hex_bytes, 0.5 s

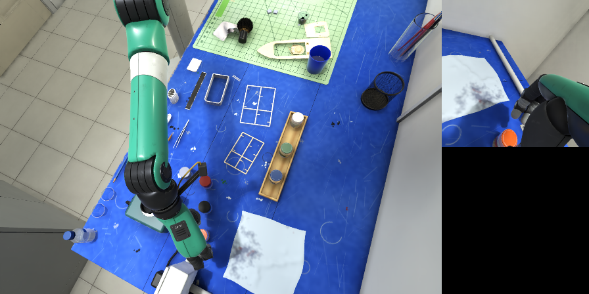R -129 672 -1, 0 100 0, 31 0 -95, 50, tips 21 23 153, 30 93 155, 5 93 155. Camera 1513, -10 93 34, 99 11 0

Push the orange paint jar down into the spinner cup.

7FC8028AF800800800944800800800800800800800800800
